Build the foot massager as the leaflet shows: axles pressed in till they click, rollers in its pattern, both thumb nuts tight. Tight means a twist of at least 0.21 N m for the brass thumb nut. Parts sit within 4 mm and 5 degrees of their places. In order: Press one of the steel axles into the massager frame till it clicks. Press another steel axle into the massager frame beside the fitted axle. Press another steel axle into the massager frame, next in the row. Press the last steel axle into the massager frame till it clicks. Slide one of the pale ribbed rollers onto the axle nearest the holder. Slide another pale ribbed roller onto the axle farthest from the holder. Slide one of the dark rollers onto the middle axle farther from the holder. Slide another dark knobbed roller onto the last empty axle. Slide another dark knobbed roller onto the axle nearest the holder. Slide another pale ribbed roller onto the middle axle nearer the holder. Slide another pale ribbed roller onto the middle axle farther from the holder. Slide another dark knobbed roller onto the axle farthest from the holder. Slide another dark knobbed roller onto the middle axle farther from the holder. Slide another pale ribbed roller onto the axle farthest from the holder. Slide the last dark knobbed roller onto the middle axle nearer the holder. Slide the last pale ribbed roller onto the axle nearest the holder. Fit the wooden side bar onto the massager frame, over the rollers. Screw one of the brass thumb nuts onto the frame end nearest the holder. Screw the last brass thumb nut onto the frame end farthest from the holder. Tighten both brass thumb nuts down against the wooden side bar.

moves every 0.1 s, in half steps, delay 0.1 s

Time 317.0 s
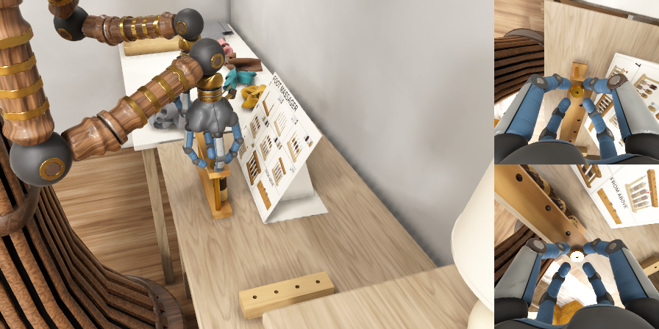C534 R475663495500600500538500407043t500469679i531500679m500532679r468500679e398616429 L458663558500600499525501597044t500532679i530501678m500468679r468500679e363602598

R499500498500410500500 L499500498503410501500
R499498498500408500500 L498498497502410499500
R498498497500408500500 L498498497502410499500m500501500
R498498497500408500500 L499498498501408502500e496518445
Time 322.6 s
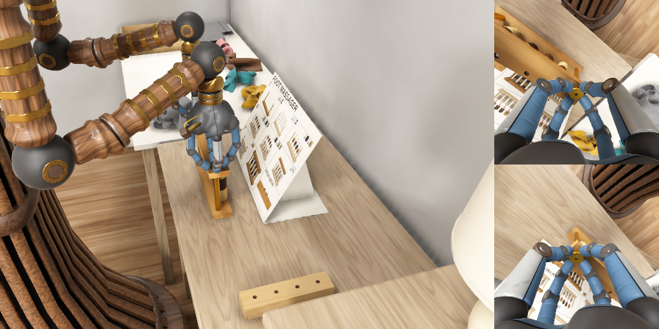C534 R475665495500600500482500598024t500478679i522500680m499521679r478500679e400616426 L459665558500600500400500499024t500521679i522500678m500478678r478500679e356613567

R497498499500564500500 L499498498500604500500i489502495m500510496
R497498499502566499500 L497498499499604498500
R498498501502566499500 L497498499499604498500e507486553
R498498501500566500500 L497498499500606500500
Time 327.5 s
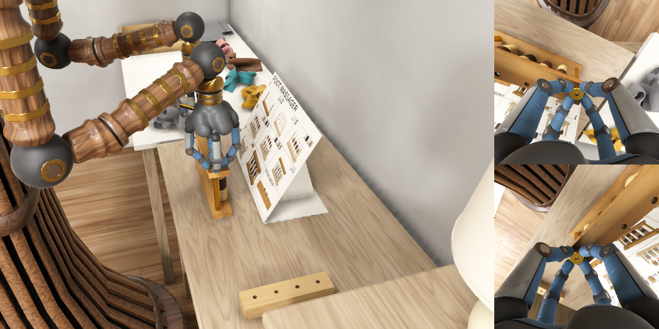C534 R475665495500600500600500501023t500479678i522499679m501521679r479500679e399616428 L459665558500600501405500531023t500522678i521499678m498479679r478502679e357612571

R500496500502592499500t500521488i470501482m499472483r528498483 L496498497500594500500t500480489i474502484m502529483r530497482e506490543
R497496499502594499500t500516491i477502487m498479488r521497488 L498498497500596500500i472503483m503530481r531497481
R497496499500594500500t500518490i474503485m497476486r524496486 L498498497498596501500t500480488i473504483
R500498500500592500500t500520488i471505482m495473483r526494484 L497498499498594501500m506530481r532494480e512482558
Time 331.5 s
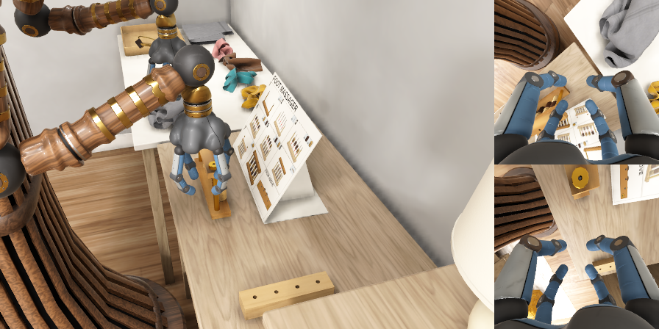C534 R471654461500600500568500426060t500460679i540500679m500539679r460500679e381613416 L438654586499600500463500593060t500540679i539500679m500460679r461501679e336597597

hold
hold
hold
hold
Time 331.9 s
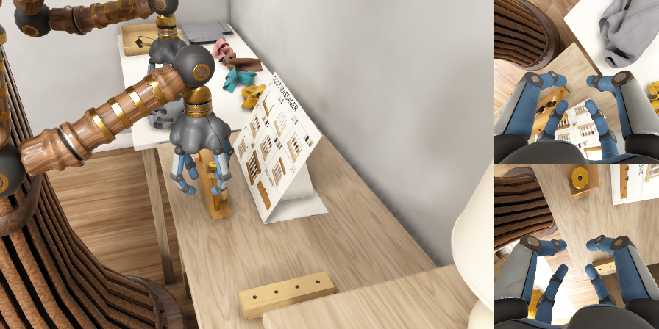C534 R471654461500600500568500426060t500460679i540500679m500539679r460500679e381613416 L438654586499600500463500593060t500540679i539500679m500460679r461501679e336597597

done
